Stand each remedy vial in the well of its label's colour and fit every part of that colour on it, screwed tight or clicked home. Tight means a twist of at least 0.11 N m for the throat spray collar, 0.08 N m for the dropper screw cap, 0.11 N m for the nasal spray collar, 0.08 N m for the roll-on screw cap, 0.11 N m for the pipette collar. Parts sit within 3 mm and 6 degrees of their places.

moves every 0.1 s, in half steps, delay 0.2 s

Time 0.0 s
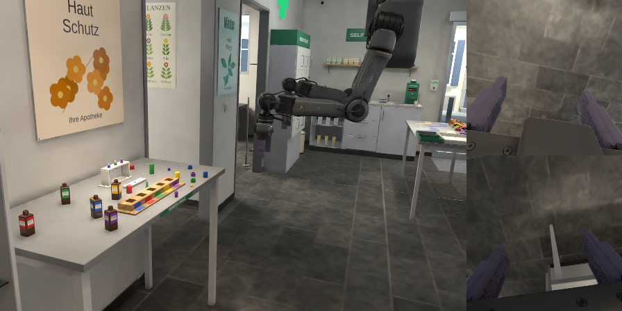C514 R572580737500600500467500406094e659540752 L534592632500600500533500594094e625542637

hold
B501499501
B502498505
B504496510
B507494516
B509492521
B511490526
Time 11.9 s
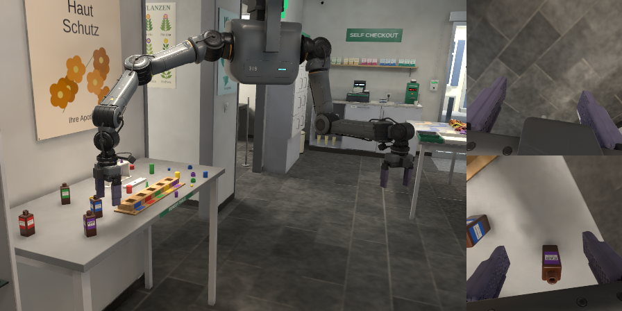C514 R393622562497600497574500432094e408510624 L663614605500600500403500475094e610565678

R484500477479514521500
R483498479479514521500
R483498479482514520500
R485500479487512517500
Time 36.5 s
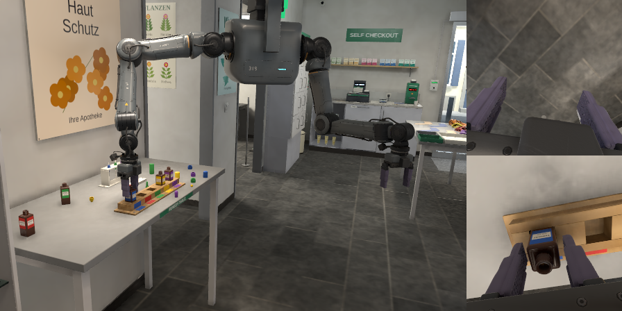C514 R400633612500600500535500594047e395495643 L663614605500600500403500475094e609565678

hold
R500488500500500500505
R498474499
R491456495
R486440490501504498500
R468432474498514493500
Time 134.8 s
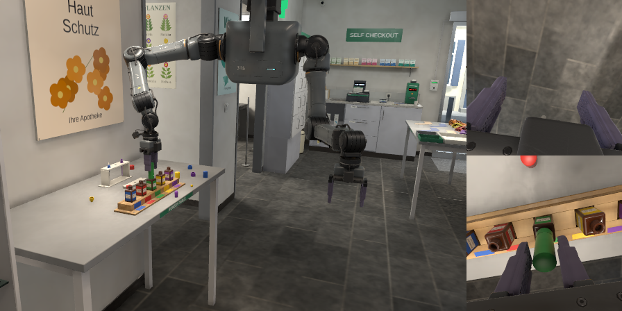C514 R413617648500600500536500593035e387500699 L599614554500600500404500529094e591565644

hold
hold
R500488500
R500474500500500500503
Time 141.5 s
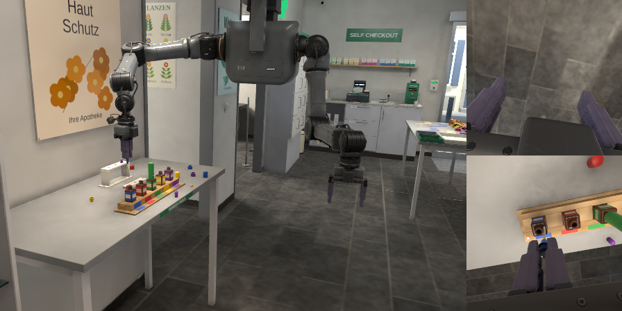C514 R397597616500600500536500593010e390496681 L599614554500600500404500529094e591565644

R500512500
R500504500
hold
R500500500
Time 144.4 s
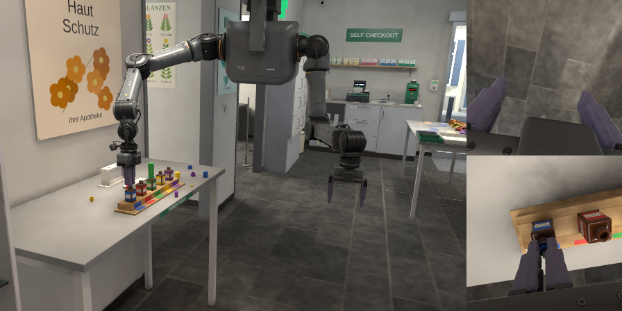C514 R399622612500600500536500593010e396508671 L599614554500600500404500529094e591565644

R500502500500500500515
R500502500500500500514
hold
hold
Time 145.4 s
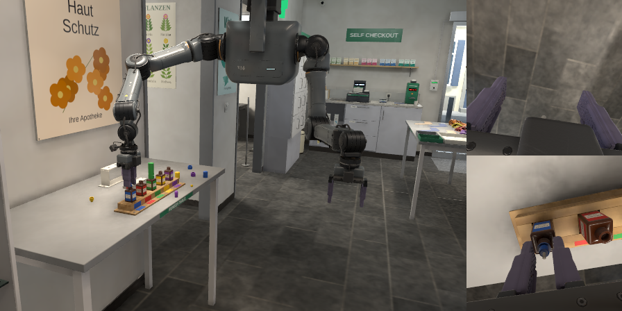C514 R399623612500600500536500593024e397509671 L599614554500600500404500529094e591565644

R503458511
R507448525
R514450552500502500500
R523458579500504500500
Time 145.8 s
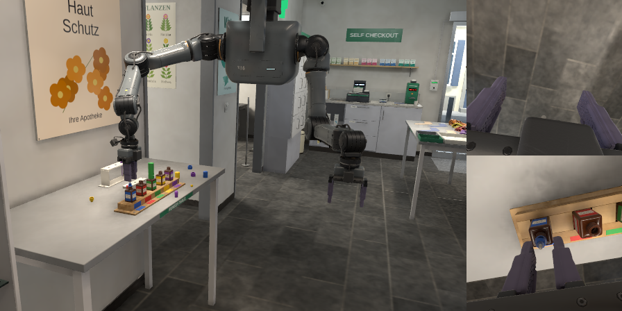C514 R400615615500600500536500593037e393504676 L599614554500600500404500529094e591565644

R527464593500506500500
R527470595501506498500
R528478598501506498500
R529486600501508498500
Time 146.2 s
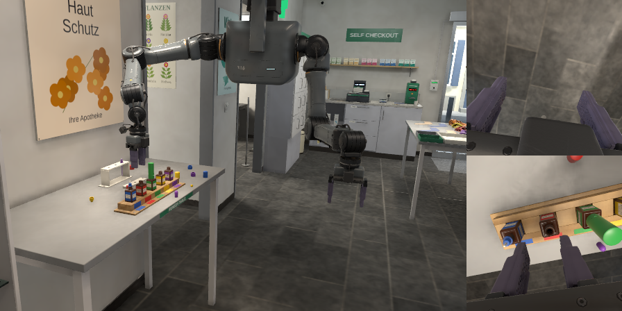C514 R406606634500600499539501592040e388498694 L599614554500600500404500529094e591565644

R529496600501508498500
R529504600502506501500
R529510600502506501500
R529516600500508500500
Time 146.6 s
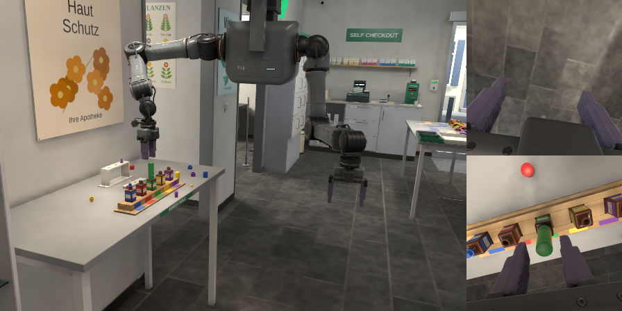C514 R412605656500600500544500590040e387494712 L599614554500600500404500529094e591565644

R528524600500508500500
R528528598501508498500
R529528596501508498500
R526528597500506500500
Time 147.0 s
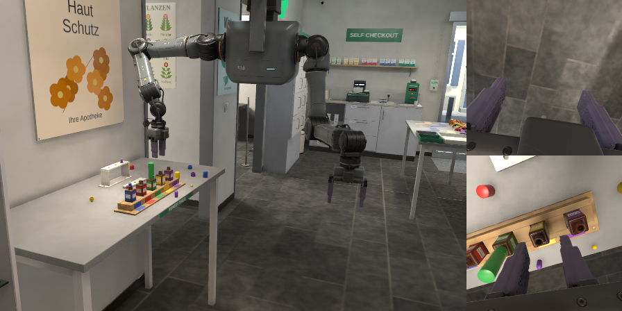C514 R419610678500600500550500587040e388489724 L599614554500600500404500529094e591565644

R528528598500506500500e512482539
R529528596498508499500e511486532
R529528596498508499500e510488524
R528528598500508500500e502498507
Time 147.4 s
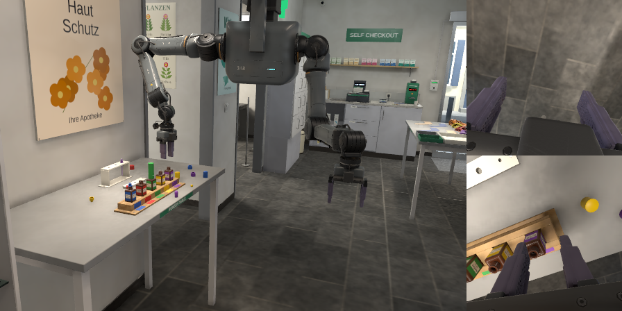C514 R425616699500600500555500584040e390486732 L599615554500600500404500529094e591565644

R527528595500508500500e497508495
R528528598500506500500e495520488
R528528598500506500500e496532484
R529528596500508500500e500542485
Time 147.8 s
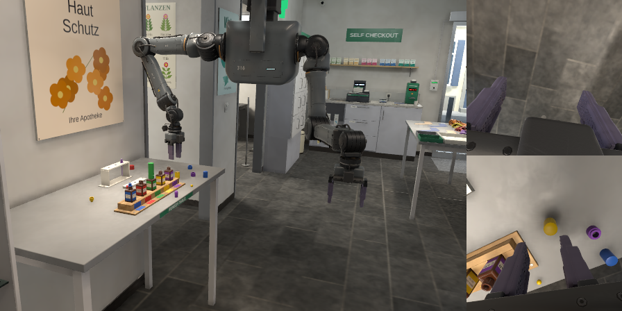C514 R430622718500600500559500581040e391486733 L599615554500600500404500529094e591565644

R527528593498508499500e506556493
R529530596498506499500e510562501
R530528598500506500500e516566509
R527528593
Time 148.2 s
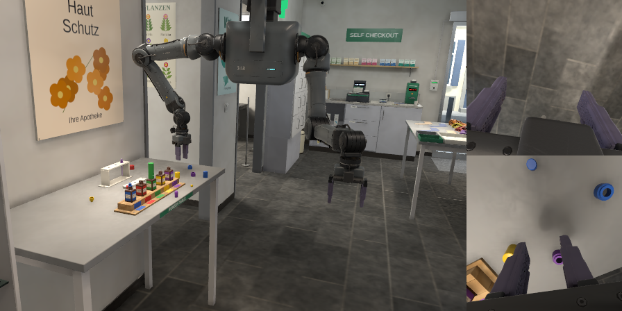C514 R437629742500600500563500577040e391499730 L599614554500600500404500529094e591565644

R525530586500504500500
R521530573
R514526546
R506520523
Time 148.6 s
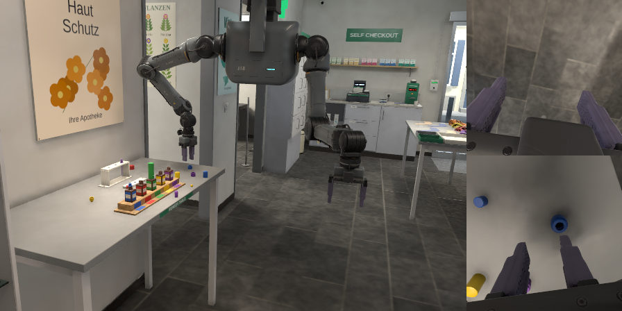C514 R442635759501600500565500576040e395510732 L599614554500600500404500529094e591565644

R502512509
hold
hold
hold
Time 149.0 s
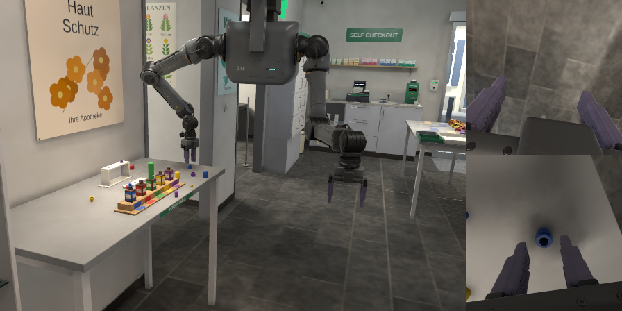C514 R444638764500600500566500576040e398516734 L599614554500600500404500529094e591565644

hold
R500510500
R500520500
R501532498
R501538498
R498532499
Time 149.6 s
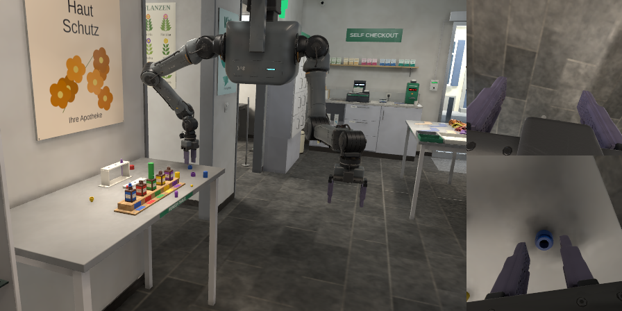C514 R444640764500600500566500576040e399518734 L599614554500600500404500529094e591565644

R499518502
R499508502
hold
hold
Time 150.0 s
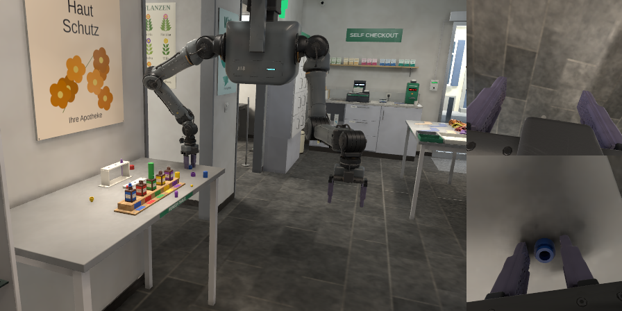C514 R444647764500600500565500576040e401522733 L599614554500600500404500529094e591565644

R500500500500500500460
hold
hold
hold
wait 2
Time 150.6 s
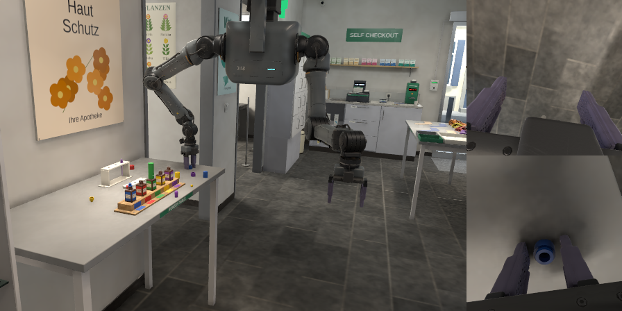C514 R444647764500600500566500576039e401523733 L599614554500600500404500529094e591565644

hold
hold
R498490491
R495480480500498500500
R486472456500492500500
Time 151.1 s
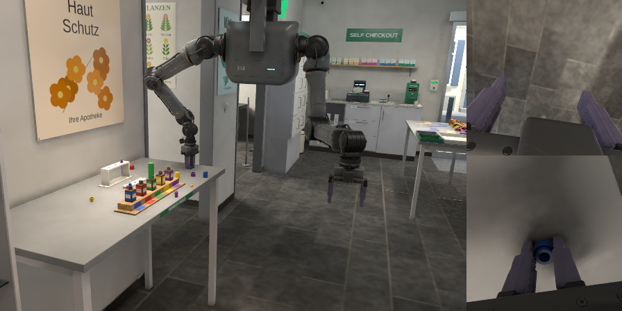C514 R444647764500600500566500576024e401523733 L599614554500600500404500529094e591565644

R480466434500484500500
R475464414500468500500
R473464405500452500500
R471464400500438500500
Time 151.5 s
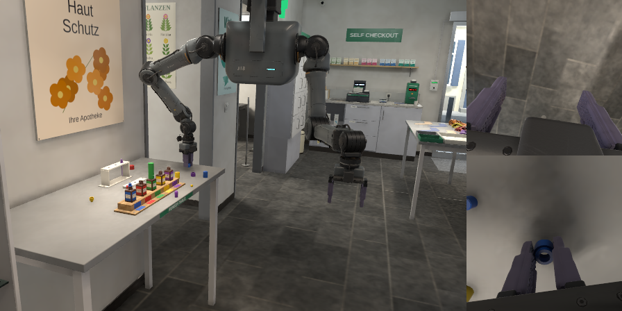C514 R441641755500600500560500580024e396515731 L599614554500600500404500529094e591565644

R471462400500426500500
R472462400500420500500
R472464400500418500500
R471464400500416500500
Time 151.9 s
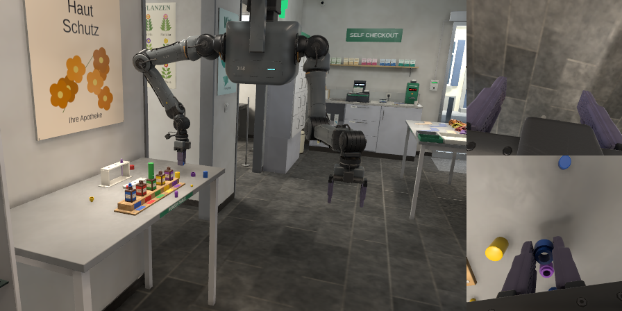C514 R434632730500600500511500599024e390497729 L599614554500600500404500529094e591565644

R471464400500416500500
R472464402500418500500
R472464400500418500500
R472464400500418500500
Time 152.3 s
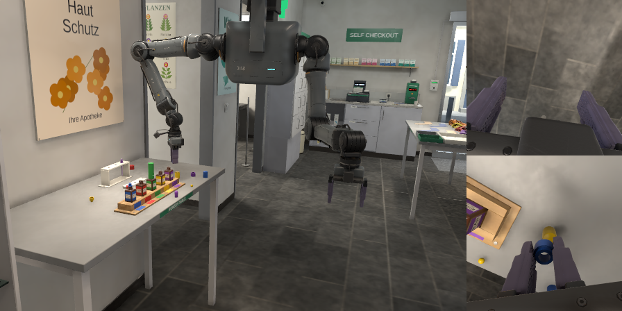C514 R428625711500600500456500590024e389490729 L599614554500600500404500529094e591565644

R470464402502418501500
R471464400502416501500
R472464400502418501500
R472464402500418500500
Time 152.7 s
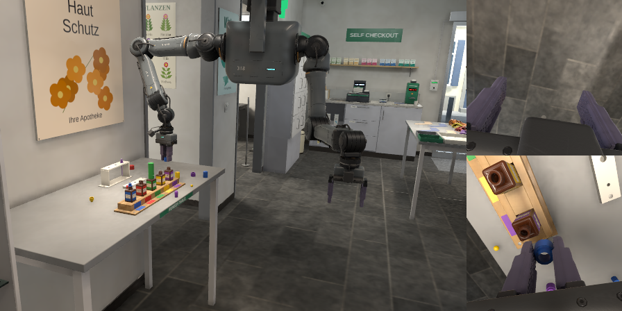C514 R422617689500600499411500546024e389489727 L599614554500600500404500529094e591565644

R472466400500416500500
R471472398502418501500e493528444
R472478396502418501500
R468486395500418500500
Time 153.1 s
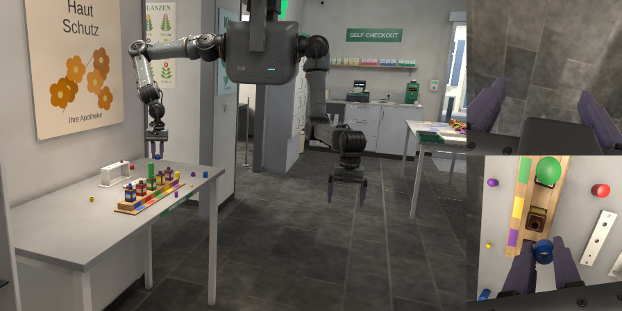C514 R416609667500600499401500484024e388494720 L599615554500600500404500529094e591565644

R469500397500418500500
R470512396500420500500
R472522396499426502500
R473528399499440502500
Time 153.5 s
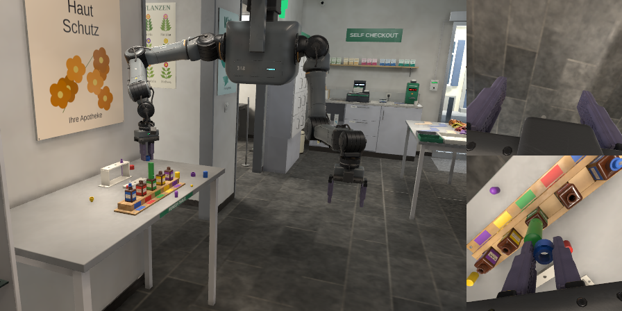C514 R409606644500600500430500429024e387501704 L599615554500600500404500529094e591565644

R472534400500456500500
R475538414498472499500
R481542436498486501500
R489540466499494502500
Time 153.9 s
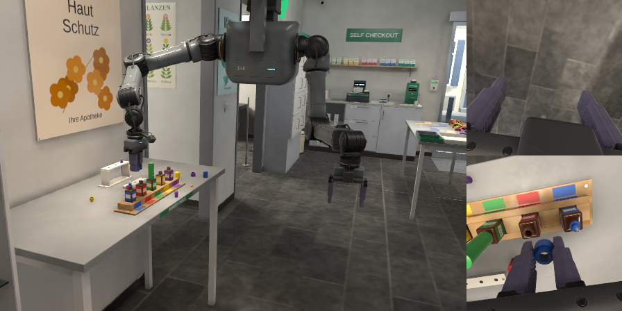C514 R403612621501600501469501405024e392509685 L599614554500600500404500529094e591565644

R496530486
R497516497
hold
hold
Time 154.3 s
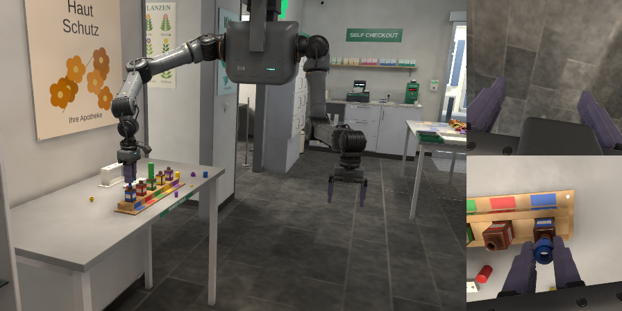C514 R400620612500600500476500403024e397513675 L599614554500600500404500529094e591565644

hold
hold
R500500500
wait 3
R500502500
R500504500
R502508501
R502512501
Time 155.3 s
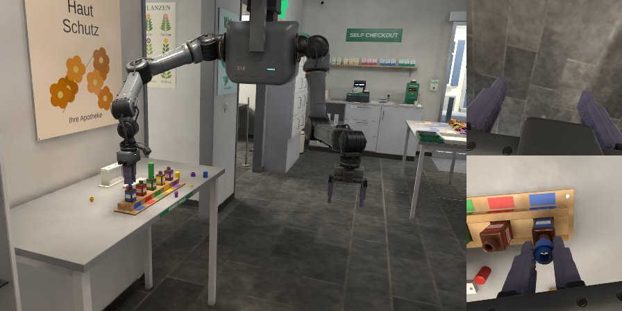C514 R400621612500600500476500403024e397514675 L599614554500600500404500529094e591565644

R500514500
R500514500
hold
hold
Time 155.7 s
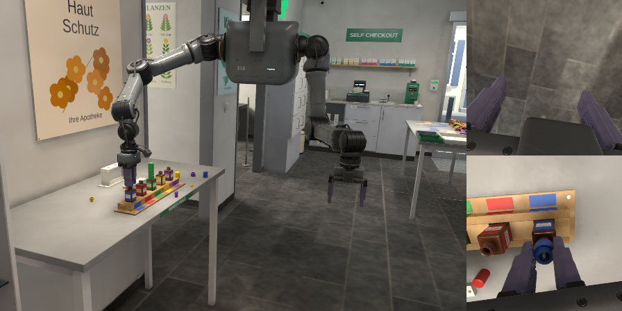C514 R400623612500600500476500403024e398515674 L599614554500600500404500529094e591565644

R499502502
R499498502
R499494502
R500492500
R500494500
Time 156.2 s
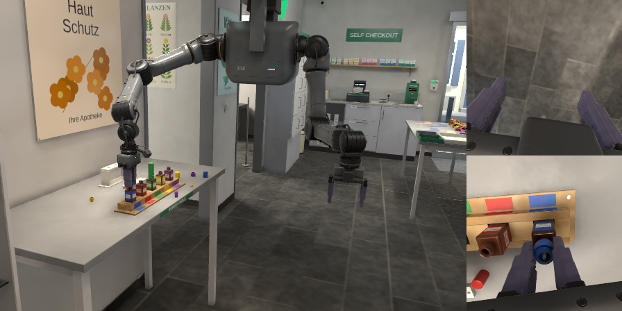C514 R400623612500600500476500403024e398515674 L599615554500600500404500529094e591565644

hold
R500500500
hold
hold
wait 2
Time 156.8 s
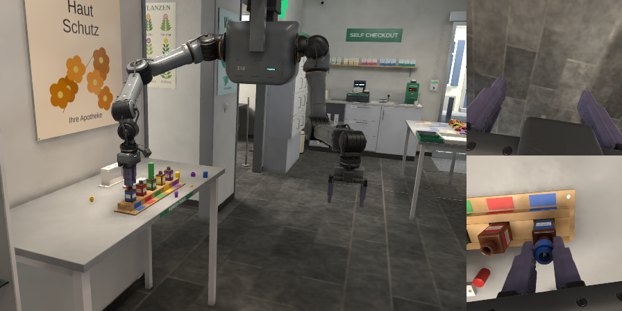C514 R400622612500600500476500403024e397515675 L599614554500600500404500529094e591565644

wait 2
R500502500
R500506500
R500508500
R500508500
R500506500
hold
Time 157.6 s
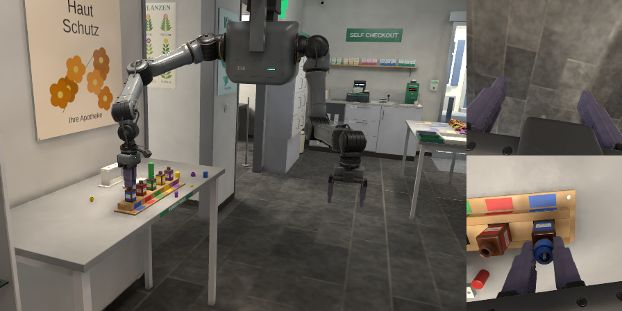C514 R400623612500600500476500403024e398515674 L599614554500600500404500529094e591565644

hold
hold
R500500500500536500500
R500502500500576500500
R500504500500598500500
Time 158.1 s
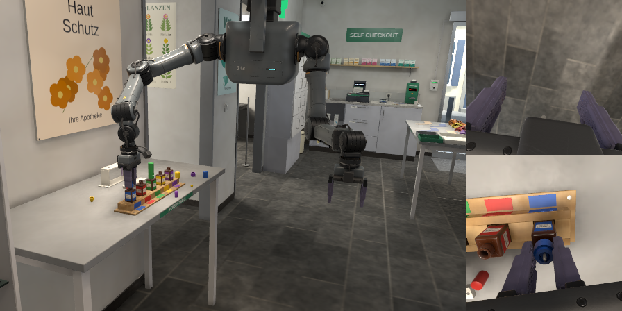C514 R400624612500600500472500404024e398516674 L599614554500600500404500529094e591565644

R500502500500608500500
R500502500500612500500
R500502500500614500500
R500502500500616500500
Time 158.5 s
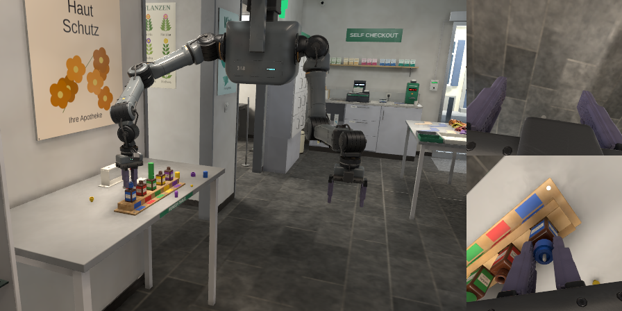C514 R400624612500600500419500441024e399519676 L599614554500600500404500529094e591565644

R502502501500616500500
R502502501500614500500
R502502501500614500500
R500502500500616500500
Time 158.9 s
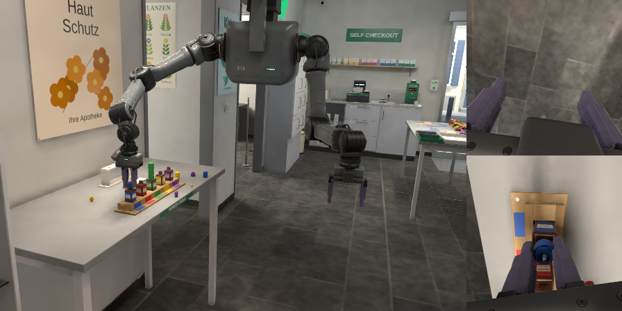C514 R400624612500600500403500524024e400523677 L599614554500600500404500529094e591565644

R499502502501616498500
R502502501500614500500
R502502501500614500500
R502502501500616500500
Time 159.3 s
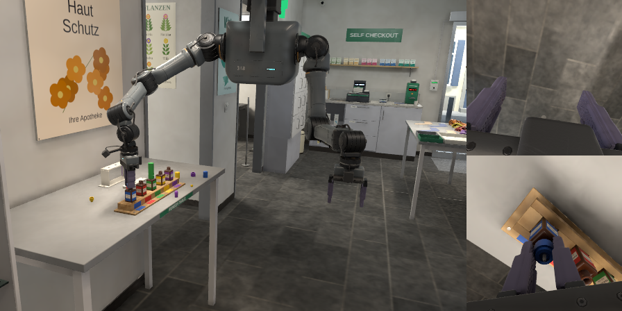C514 R400624612500600500467500594024e402528679 L599614554500600500404500529094e591565644

R502502501500616500500
R502502501500614500500
R500502500498614499500
R500502500498616499500
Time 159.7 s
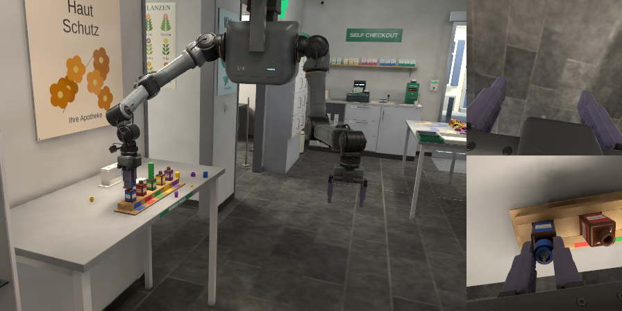C514 R400625612500600500543500591024e404531680 L599614554500600500404500529094e591565644

R500502500500616500500
R500502500500614500500
R500502500500614500500
R500502500500614500500
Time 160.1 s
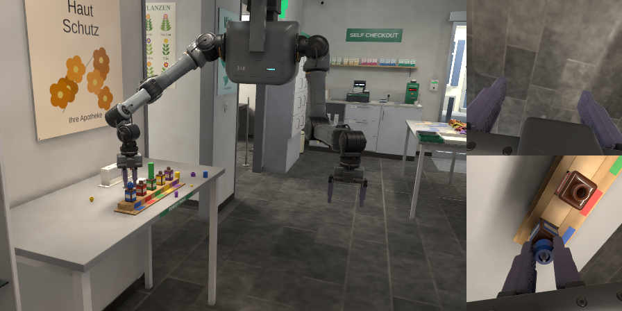C514 R400625612500600500597500525024e407535682 L599614554500600500404500529094e591565644

R500502500500616500500
R500502500500616500500e514514502
R500502500500612500500
R500502500500602500500
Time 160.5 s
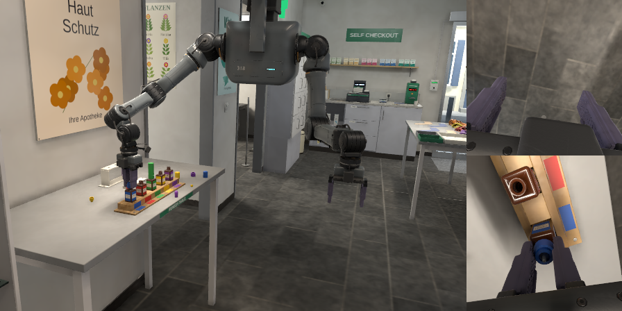C514 R400625612500600500574500433024e411540683 L599614554500600500404500529094e591565644

R500502500500586500500
R500500500500552500500
hold
hold
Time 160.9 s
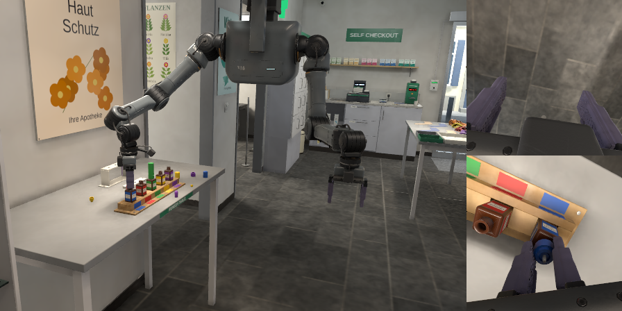C514 R400625612500600500513500401024e414543683 L599614554500600500404500529094e591565644

hold
R500500500502500501515
R500500500502500501509
hold
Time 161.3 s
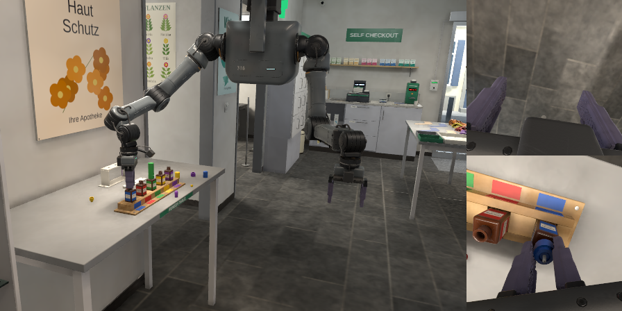C514 R400625612500600500510500400024e414543683 L599614554500600500404500529094e591565644

hold
R500500500
hold
R500500500500482500500
